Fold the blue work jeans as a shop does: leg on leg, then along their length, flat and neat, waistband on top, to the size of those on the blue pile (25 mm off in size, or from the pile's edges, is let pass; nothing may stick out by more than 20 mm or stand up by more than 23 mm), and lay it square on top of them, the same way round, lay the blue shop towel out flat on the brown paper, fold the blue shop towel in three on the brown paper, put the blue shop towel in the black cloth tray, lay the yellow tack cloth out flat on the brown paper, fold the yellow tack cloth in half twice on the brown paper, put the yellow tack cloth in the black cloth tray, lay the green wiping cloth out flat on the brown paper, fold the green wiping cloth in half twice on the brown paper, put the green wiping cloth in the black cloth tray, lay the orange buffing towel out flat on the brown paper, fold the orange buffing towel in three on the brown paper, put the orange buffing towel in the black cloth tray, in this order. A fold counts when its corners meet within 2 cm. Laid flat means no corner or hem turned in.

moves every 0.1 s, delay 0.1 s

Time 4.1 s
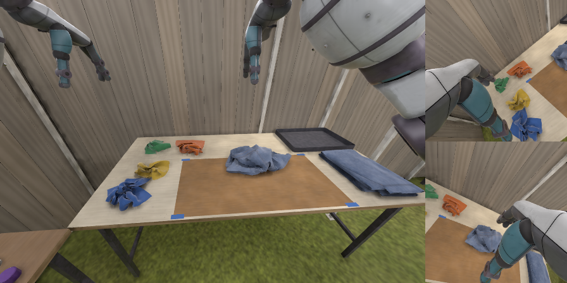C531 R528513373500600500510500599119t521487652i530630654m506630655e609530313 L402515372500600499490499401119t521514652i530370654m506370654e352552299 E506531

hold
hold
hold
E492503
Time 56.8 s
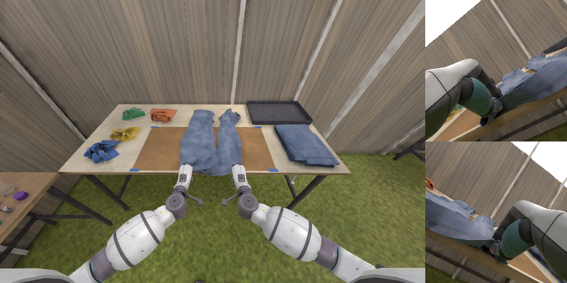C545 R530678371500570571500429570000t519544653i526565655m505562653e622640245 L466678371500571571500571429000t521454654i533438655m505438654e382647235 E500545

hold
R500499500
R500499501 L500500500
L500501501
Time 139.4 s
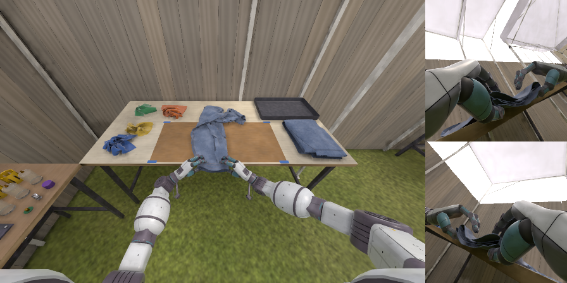C545 R515683382423534555472406519031t521532653i530583655m506583654e622627278 L483682384577534554472594481028t521468654i530419655m506419655e428662246 E500545

R501502497t500505500i500495500m500495500 L499502498t500495500i500506500m500506500
R501501498t500505500i500495500m500495500 L499501498t500494500i500506500m500506500
R501501498t500505500i500495500m500495500 L498501498t500494500i500506500m500506500
R501501498t500505500i500495500m500495500 L498502498t500494500i500506500m500506500
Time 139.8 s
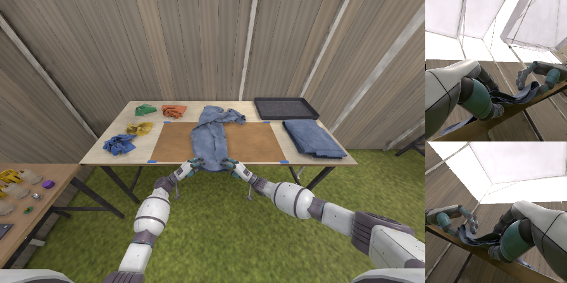C545 R516683381423534555472406519020t521537653i530577655m506577654e622627277 L482683383577534554472594481015t521462654i530426655m506426655e428662245 E500545

R501502497t500505500i500495500m500495500 L499502498t500494499i500506499m500506499
Rt500506500i500495500m500495500 L499501498t500493499i500507499m500506499
R501501497t500506500i500494500m500495500 L499501498t500493499i500506499m500506499
R501501497t500506500i500494500m500495500 L499501498i500506500m500506500
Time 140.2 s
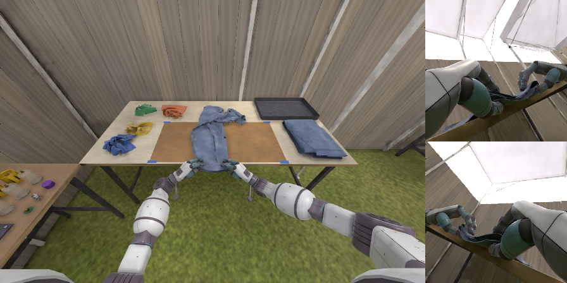C545 R516684380423534555472406519009t521542654i530571655m506571655e622627276 L481684382577534554472594481005t521458654i530432655m506432655e427662245 E500545

Rt500507500i500494500m500494500 Lt500499499i500507499m500507499
Rt500506499i500492499m500493499 Lt501492498i499505498m500504498
Rt500504499i500491499m500493499 Lt502480494i499511495m501506496
Rt500508498i500495498m500497498 Lt503470490i499516493m501508495
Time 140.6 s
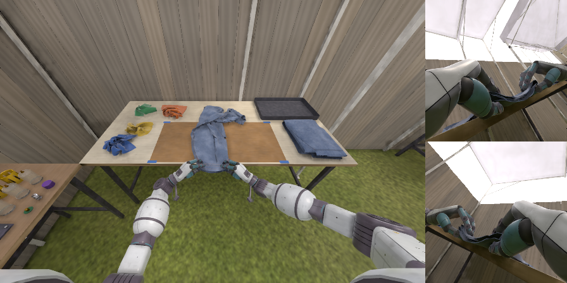C545 R517684379423534555472406519005t521543655i530568656m506568656e623627276 L481684382577534554472594481004t521459654i530435655m505435655e427662244 E500545

Rt501519495i499490496m500495497 Lt504468489i499519492m501510495
Rt503529491i499485494m501492495
Rt504536487i499482492m501489495 Lt503470489
Rt504536487i499482492
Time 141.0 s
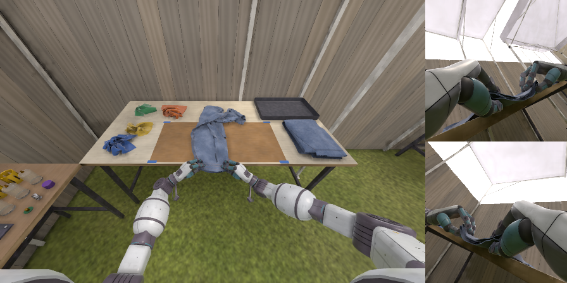C545 R517684379423534555472406519003t521542655i531563655m506566655e623627276 L481684382577534554472594481001t521456654i531434655m505434655e427662244 E500545

Rm501489495
hold
Ri492485493
Rt504534487
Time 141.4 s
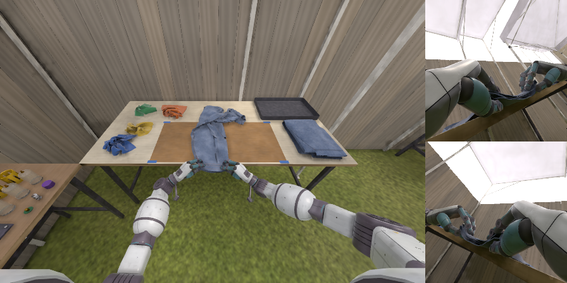C545 R517684379423534555472406519000t520544655i537562655m506567656e623627276 L481684382577534554472594481001t521456654i531434655m505434655e427662244 E500545

Ri493484493
Ri496481492
hold
hold
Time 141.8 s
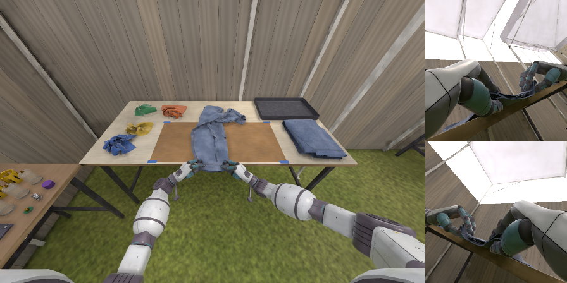C545 R517684379423534555472406519001t517545654i528564655m506567656e623627276 L481684382577534554472594481001t521456654i531434655m505434655e427662244 E500545

hold
hold
R501487506495500500500 L499487505496500500500
R501474513491500500500e515482506 L499474510491500500500e476496500
R502467516490500500500 L499468512490500500500
